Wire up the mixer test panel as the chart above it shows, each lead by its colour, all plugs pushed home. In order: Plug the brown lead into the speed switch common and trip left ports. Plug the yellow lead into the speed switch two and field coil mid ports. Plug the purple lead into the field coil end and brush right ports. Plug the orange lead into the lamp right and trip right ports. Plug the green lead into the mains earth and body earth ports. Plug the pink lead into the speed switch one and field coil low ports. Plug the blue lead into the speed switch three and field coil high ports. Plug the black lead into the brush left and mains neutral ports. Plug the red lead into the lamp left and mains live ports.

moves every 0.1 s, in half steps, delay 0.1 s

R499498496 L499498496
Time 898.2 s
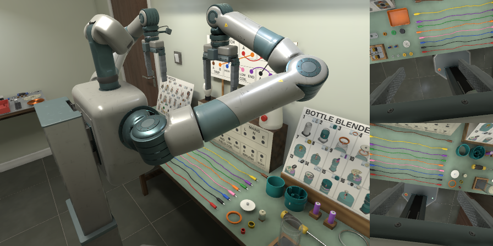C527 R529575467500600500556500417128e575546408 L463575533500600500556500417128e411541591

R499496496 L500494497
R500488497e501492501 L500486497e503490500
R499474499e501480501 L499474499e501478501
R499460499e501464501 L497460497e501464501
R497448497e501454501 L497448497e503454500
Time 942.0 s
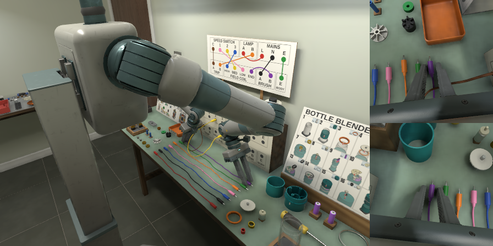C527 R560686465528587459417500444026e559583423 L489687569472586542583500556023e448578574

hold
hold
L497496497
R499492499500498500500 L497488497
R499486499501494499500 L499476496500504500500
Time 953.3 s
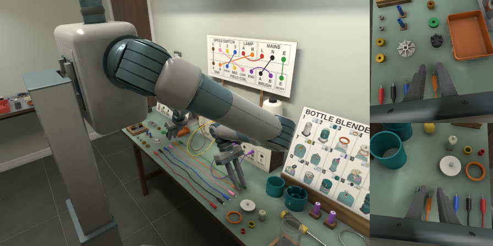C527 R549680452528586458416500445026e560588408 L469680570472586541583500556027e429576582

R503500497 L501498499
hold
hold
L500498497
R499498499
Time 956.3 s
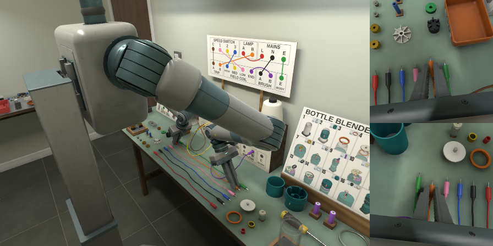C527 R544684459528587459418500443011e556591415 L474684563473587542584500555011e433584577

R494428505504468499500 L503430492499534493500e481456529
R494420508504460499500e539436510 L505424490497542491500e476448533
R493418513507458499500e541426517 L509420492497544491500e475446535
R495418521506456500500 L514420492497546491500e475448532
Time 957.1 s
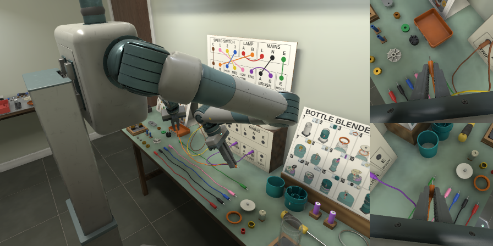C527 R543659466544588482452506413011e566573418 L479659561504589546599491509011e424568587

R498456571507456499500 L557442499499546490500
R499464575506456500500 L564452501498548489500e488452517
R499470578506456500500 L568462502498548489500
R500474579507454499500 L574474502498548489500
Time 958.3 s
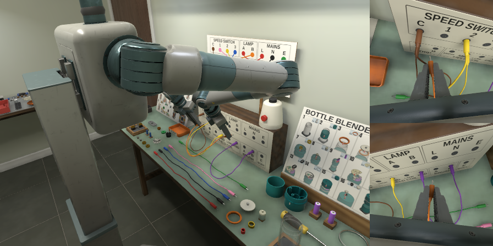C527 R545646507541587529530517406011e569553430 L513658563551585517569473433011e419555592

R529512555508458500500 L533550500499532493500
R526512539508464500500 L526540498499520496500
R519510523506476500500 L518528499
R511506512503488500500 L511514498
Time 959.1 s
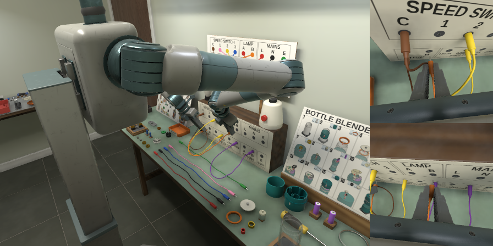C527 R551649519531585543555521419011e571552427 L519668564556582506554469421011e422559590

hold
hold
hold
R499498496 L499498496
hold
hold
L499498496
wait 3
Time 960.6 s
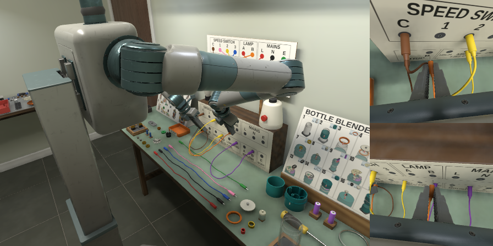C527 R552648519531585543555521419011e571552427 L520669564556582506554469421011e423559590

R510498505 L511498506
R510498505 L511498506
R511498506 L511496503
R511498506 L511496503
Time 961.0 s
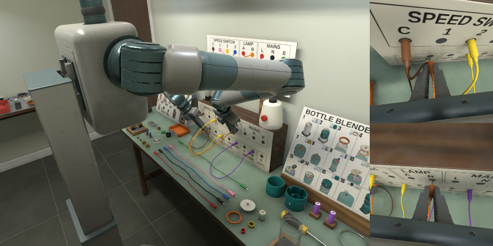C527 R554648521531585543555521419011e571551427 L522669566556582506554469421011e425559590

R513498505501500499500 L513496507
R514498506 L514496509
R517498506 L515498510
R517498506 L514498509
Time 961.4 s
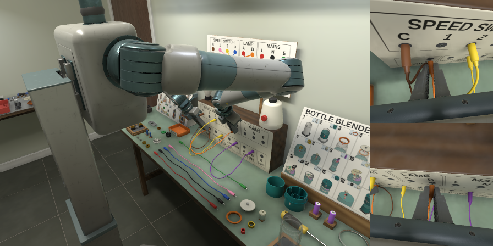C527 R555648522531585543555521419011e571551427 L524669566556583506554469421011e426558590

R518498508 L518498510
R521498511 L519498512
R522498512 L521498513
hold
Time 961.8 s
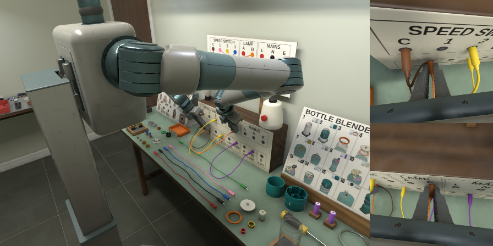C527 R556648523530585543555521419011e571550428 L525669567556583505554469421011e428558589

R514498506 L513498507
R511498503 L510498505e504502499
R506498500 L504498502
R503498497 L501496499
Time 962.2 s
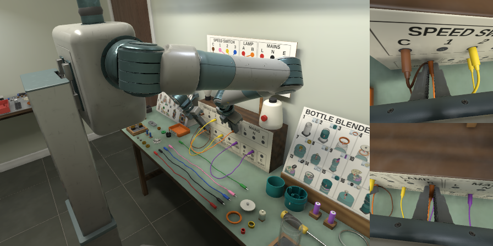C527 R556648523530585543555521419011e571550428 L525669567556583505554469421011e429557589

R499498496 L497496497
R497498494 L496496496
hold
hold
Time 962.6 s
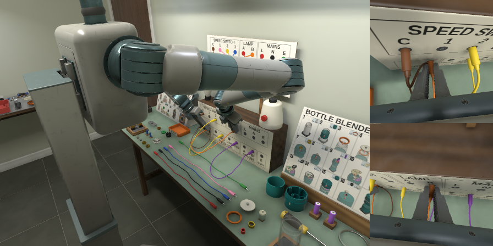C527 R556648523531585543555521419011e571551427 L525669567556583506554469421011e428558590

hold
hold
hold
R497498494500500500516 L497498497500500500516
hold
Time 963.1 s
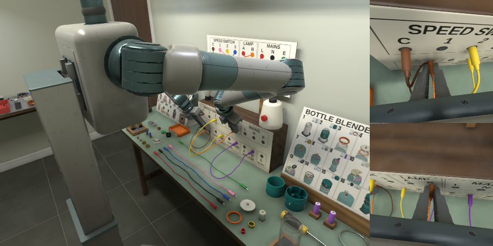C527 R556648523531584543555521419016e571551427 L525669567556582506554469421014e427558590

hold
R500498497
R500496497 L497496497
R497490494 L494490497
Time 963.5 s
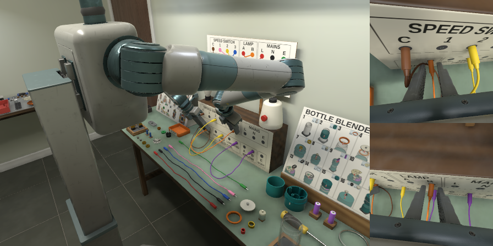C527 R556648522531584543555521419027e571551427 L524669567556582506554469421027e427558590

R492480486500502500500 L487480495500498500500
R488468470499506501500 L479468495501494501500
R486462453497514500500 L468454495501486501500
R489466433496526501500 L461442493501474504500e481476509
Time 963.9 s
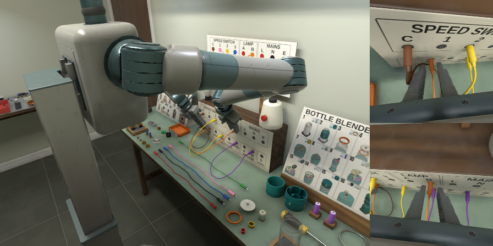C527 R555645519532585542553521418027e572550426 L522665567556583507555470422027e425557591

R493478416494538500500 L456436492501464507500
R499492408493544501500e505506482 L455434493503458509500
R501504405493546501500e503514480 L452436493502456511500
R506510407493546501500e502518482 L446440496502456511500
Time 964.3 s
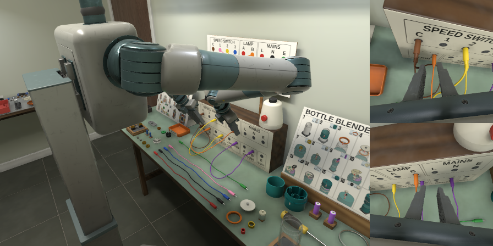C527 R554642506539586532534519408027e573549422 L515655566550585519572473436027e421553592

R507514405493546501500 L439448500502456511500
R507514405493546501500 L431460502502454511500
R504514405493544501500 L428470505504454510500
R506514407492544500500 L423486506504454510500e497506500
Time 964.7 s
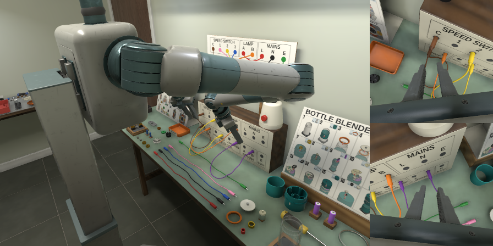C527 R555644490545588517507515401027e574552418 L504646566537587532588478457027e420550593

R504516405492546500500 L423500509504456510500e499510499
R506514407492546500500 L425514510501456510500e502514496
R506518407493546501500 L427526513502456511500
R507522408493546501500 L435538512502454511500
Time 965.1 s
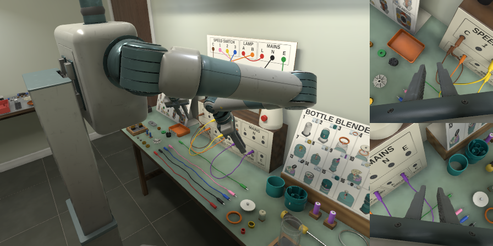C527 R556647474547588500480510403027e574557412 L491647568522589541597484482027e418552593

R505530412493546501500 L442550511502454511500
R505544421493546501500 L453560506501456510500
R503558434493544501500 L463566505501456510500e533546480
R503572448494544500500 L473572503504456510500e543550476
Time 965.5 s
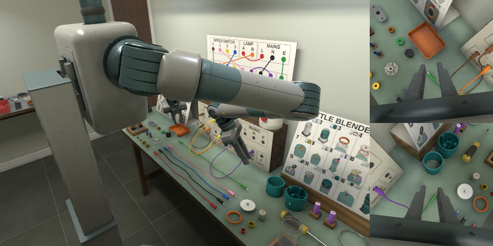C527 R557653459544588484454506411027e573562406 L481656570505589545599490509027e420558591

R501580463494544500500 L483574502504456510500e550552472
R499586479494546500500 L492576500504456510500e552556468
R499586490493544501500 L496574498501456510500e549556465
R499580496493544501500 L499568499501456510500e548552463
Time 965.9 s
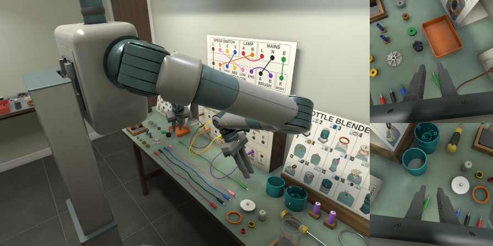C527 R558667453537588469432503427027e570572405 L479669571486588546594496535027e427567586

R499566499496538501500 L499558499501462507500
R499548499497528500500 L500540497501472504500
R497530497500518500500 L499524496501484501500
L499510496501492501500
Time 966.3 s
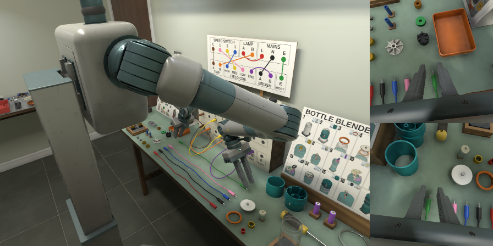C527 R558679453528586458418500443027e564580410 L478679571473587542584500555027e434576581

hold
hold
hold
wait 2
R500498500 L499498501
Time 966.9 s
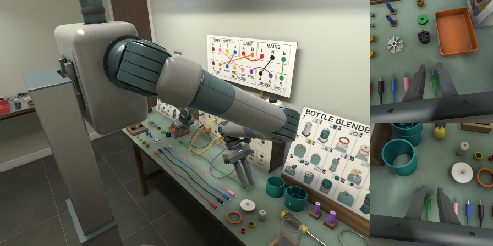C527 R558680453527587458416500445027e564582410 L478680571471586541583500556027e435577580

hold
R499498501
hold
hold
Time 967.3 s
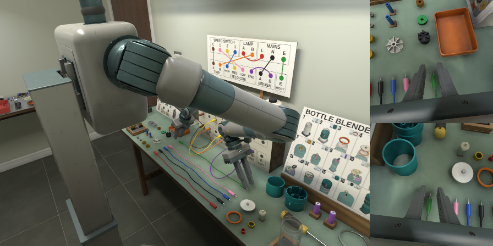C527 R558680454527587458416500445027e564582410 L478680571471586541583500556027e435577580

hold
R497506500 L500504494
R496514504 L503512492
R491524511500498500500 L508522485
R488530517 L513528479
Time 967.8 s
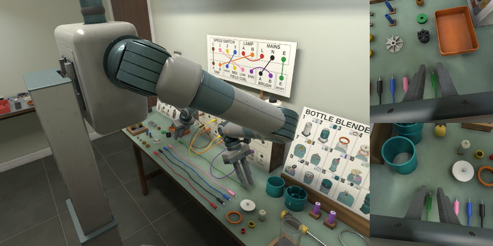C527 R557681454527587458416500445027e563582411 L479681570471586541583500556027e436578579

R482526525500498500500 L518526472
R479520528 L518518469
R481510523 L514510474
R485504517 L511504479e520504489
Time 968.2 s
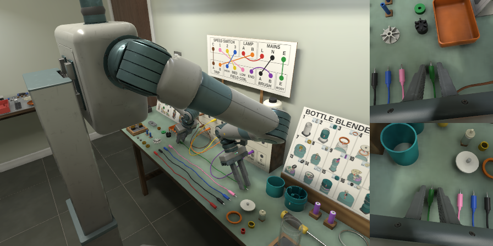C527 R555686459528587458417500445027e560585416 L482686566471586541583500556027e439581576

R493500507
hold
hold
hold
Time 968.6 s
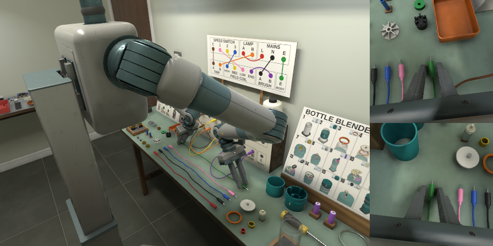C527 R553686460528587458417500445027e558586418 L483686564471586542583500556027e441582574

R499500499500500500473 L499498499500500500473
hold
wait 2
R499496499 L500492497
R499490499 L500482497
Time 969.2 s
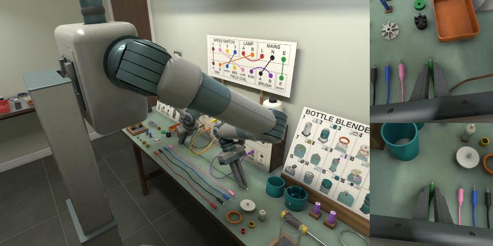C527 R553686460528586458417500445011e558586418 L483686564471586541583500556011e441582574

R497478500501496499500 L502460496500504497500
R497464500504488499500 L503432492499510496500
R494450503509478497500 L508406485497520491500e483448535
R494440503513470499500 L513386479498528489500e483436541
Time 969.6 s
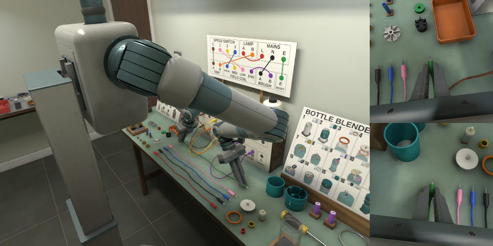C527 R553684461529587460418501442011e560585417 L483681564474587542584499554011e440579577

R496432504516462496500 L525384465498536486500e493438534
R497430503517460498500 L543394449498538486500e511450520
R500430503517458498500 L560416430498540486500e532468502
R503430503517458498500 L575440416498540486500e553484486
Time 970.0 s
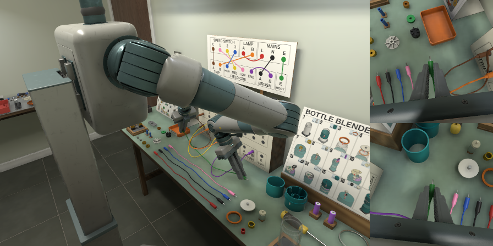C527 R552673462538589475432508427011e566578411 L488662559490589544593493537011e438569583

R507432502516458496500 L585462406498540483500e563496476
R511432500516458496500 L588474404498540483500e567502469
R520434498516458496500 L589480402498540483500e566506465
R527436497517458498500 L589480402496540484500e563504465
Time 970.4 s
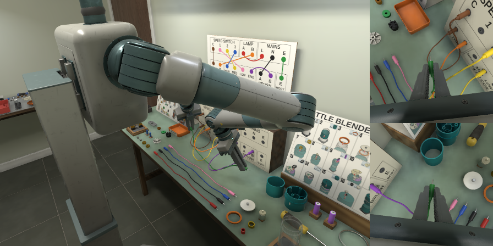C527 R554661462544590495453517413011e572568403 L502654544508590543598484514011e448567580

R535442497517458498500 L588482401495540483500e562502464
R543448496519458496500 L586482402495540483500e559500464
R549462503519458496500 L588482404496540481500e556500463
R552480514519458496500 L589480405496540481500e555498462
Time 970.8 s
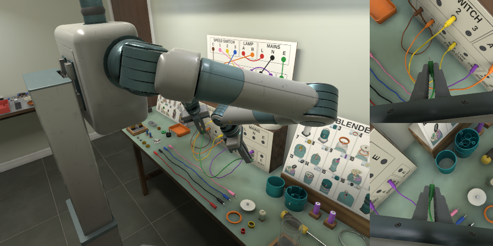C527 R560651462544589515477527407011e576558389 L517651527527589537596475491011e459568573

R549502528517456498500 L588480404496540481500e552498462
R540520539519456496500 L588482404496542484500e551494463
R528534545519456496500e490514457 L586482405496542484500e549494462
R517544547519458496500e476556446 L588482404495542483500e546494462
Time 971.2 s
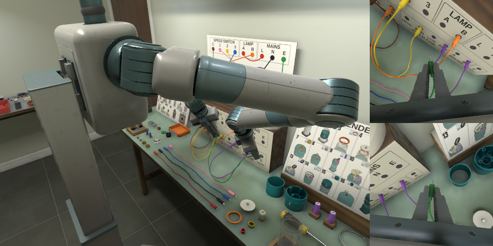C527 R569650466539585535502537407011e577552376 L533648510543586527588465469011e469567566

R510546548519458496500e461588435 L588482406496540481500e544494462
R509548544519458496500e455594438 L591484407496540481500e542492463
R509548544519458496500e463576458 L594490417496540481500e538492464
R509548544520458498500e474556481 L603498431495540483500e532494470
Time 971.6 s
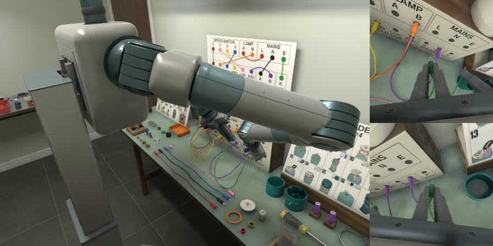C527 R571658474529580552526546415011e572563367 L549645494557581513574456449011e477566559

R507544543517464498500e482542501 L600508452495540483500e520496481
R505538537513472499500e486536511 L590516476495538483500e509498492
R502528531509484497500e490530515 L568516494496532487500
R499518520504492499500e491526514 L547512503497520491500
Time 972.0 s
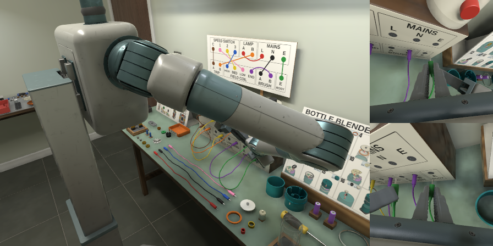C527 R573666481517574565544554428011e568571365 L567646484565576497556449435011e482565554

R498510513e493520510 L525506504499510496500
hold
L501500501
hold
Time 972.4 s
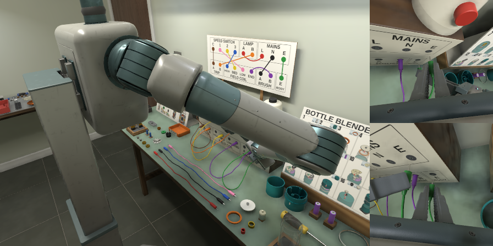C527 R574668484515572567547555431011e566575366 L574648484568573490548446430011e482565554

hold
hold
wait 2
R494496500 L493498501
hold
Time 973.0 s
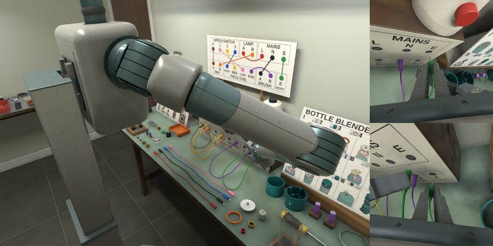C527 R574669484515572567547555431011e566575366 L574648484568573490548446431011e482565554

hold
R496498501
hold
hold
R500498503 L500498503
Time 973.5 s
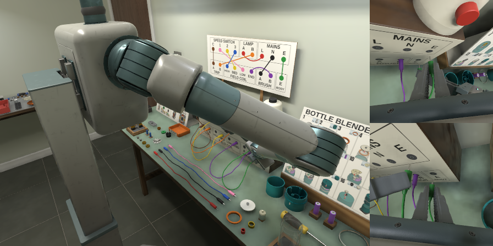C527 R573668484515572567547555431011e566575366 L573648484568573490548446431011e482565554

R504498504 L504500504
R507496507e501504510 L507500504
R507496507e500506508 L508500506
R507498507e498508507 L508498506
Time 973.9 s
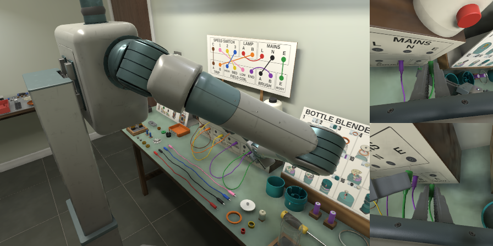C527 R575668485515572567547555431011e566575366 L575649485568573490548446431011e482565554

R508498509e498506510 L508496509
R508498509e500504511 L508496509
R508496509e500504511 L508498509
R510496507e501504510 L507498507
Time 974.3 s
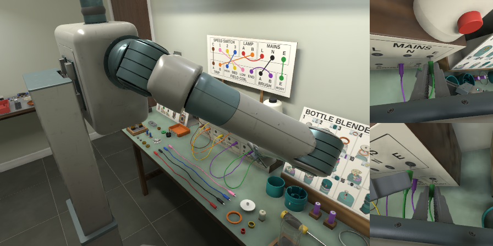C527 R576668486515572567547555431011e566577367 L577649486568573490548446431011e483564554

R510498507e501504510 L508498509
R511498509e502502511 L511498509
R512498510e501504513 L514498512
R514498512e500504511 L514498512
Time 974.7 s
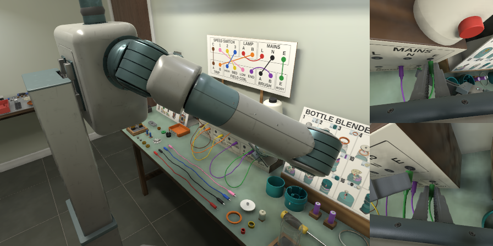C527 R578668487514572567547555431011e566577368 L578649487567573489548446431011e483564554

R514498512e500506511 L515498513500500497500
R517498512 L518498513
R519498515 L519498515
R518498513 L518498513
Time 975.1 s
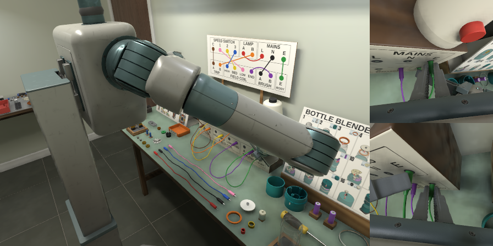C527 R579668488514573567547555431011e566578369 L579649488567573489547446431011e484563554

L515498513
R511498509 L514498512
R508498506 L510498507
R504498504 L505498506
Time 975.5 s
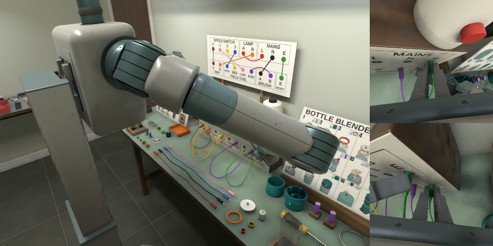C527 R579668488513573567547555431011e566577370 L579649488567573488547446430011e484563554

R500498500 L501498501
R496498498 L499498501
L497498500
hold
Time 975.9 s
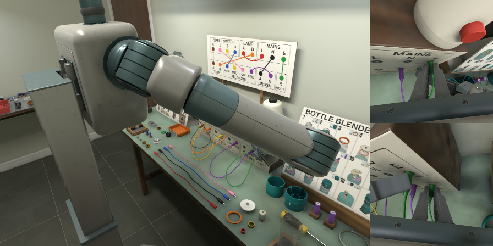C527 R579668488514573567547555431011e566578369 L579649488568573489547446431011e483564554

hold
R497498500500500500515 L499498501500500500516
hold
hold
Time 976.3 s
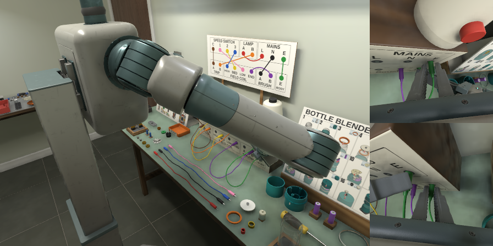C527 R579669488514572567547555431026e565578368 L579649488568573489547446431027e483564554

hold
R494496500 L494498500
R493492496 L487490501
R493486490 L477482505
R492474480497504500500 L456470514501496501500e482484528
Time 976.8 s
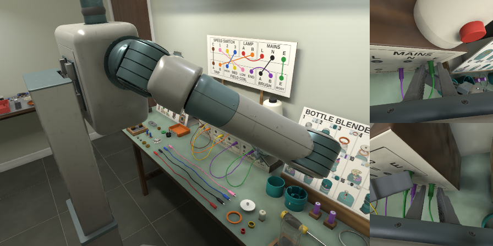C527 R579668488514572567547555431026e565578368 L579648488568573489547446430027e483564554

R491462467496510498500 L431464529501490504500e472480540
R487452457492520500500 L405468545501480507500e459480553
R485444449489530502500 L388480562502470511500e453490552
R485438446484536504500 L379492573502464514500e449498548
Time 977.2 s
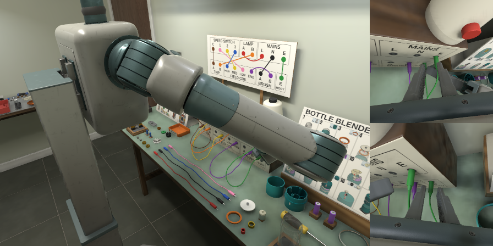C527 R578663483518574565543553427026e564577362 L569643492567574493552447433027e478561561

R485438446484540504500 L377502580504460516500e449504542
R482442446483540502500 L376508581504458516500e449506540
R476446443483540502500 L376512581504458519500e449508537
R468452440483540502500 L377510580504458519500e448508535
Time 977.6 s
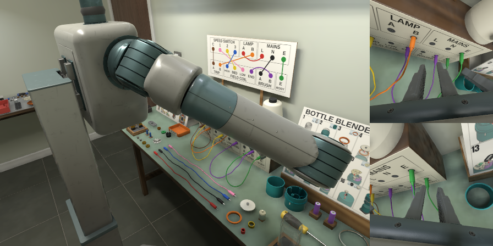C527 R575653474530580553524547415026e563575357 L548643505560580508570453446027e469561569

R461460438483540502500 L379510581504460519500e445506535
R449472440483542502500 L377510583505460517500e442508532
R442484442481542504500 L376510581505458517500e441506534
R437496447481542504500 L376510581505458517500e440506532
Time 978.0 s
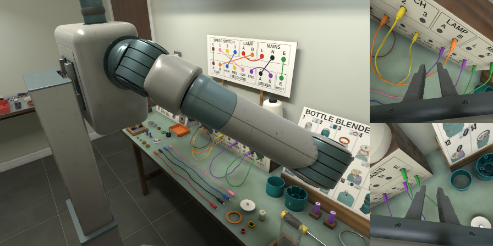C527 R570645463539585536502538408026e563576357 L527645518548585523585462464027e459563576

R432506451481540504500 L376512581504458519500e437504532
R429516454483540502500 L377512583504458519500e431502532
R429522457481540504500e488548563 L377510583504458519500e428498532
R431532458481540504500e495534573 L376510581504458519500e425496532
